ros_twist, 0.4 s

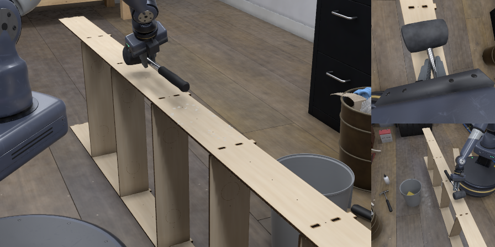R 677 -30 555, 50 21 -84, 74 -61 29, 14. Camera -762 -752 1078, 84 36 -41, 38 -92 -1

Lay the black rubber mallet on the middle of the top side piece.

twist: {linear: {x: -0.130, y: -0.147, z: -0.020}, angular: {x: 0.00, y: -0.01, z: -0.09}}
gripper: {position: 0.000}
